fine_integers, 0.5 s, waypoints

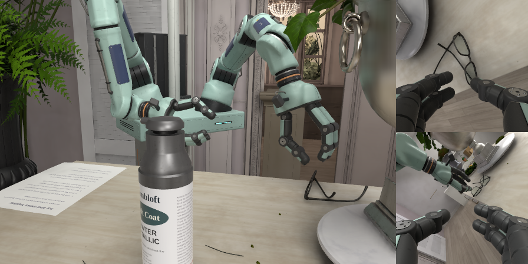R 554 -197 119, 81 57 -14, 23 -52 -82, 40, tips 0 -32 176, 15 30 178, -15 30 178. L 822 -59 81, 40 10 -91, -88 -25 -41, 28, tips 0 26 177, 15 -25 178, -15 -24 178. Camera 1300 -670 294, -84 50 -22, 51 86 0
55383,-19678,11897,-18206,3286,-11252,3963,0,-3199,17642,1517,3015,17765,-1517,3014,17764,82214,-5934,8102,-22182,16807,-3728,2783,0,2587,17688,1517,-2483,17837,-1517,-2408,17775

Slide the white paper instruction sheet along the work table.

55371,-19678,11904,-18209,3286,-11254,3998,0,-3244,17626,1517,3046,17773,-1517,3046,17773,78780,-11348,17032,-23872,14497,-6901,4893,0,3826,17690,1517,-3596,17841,-1517,-3587,17843
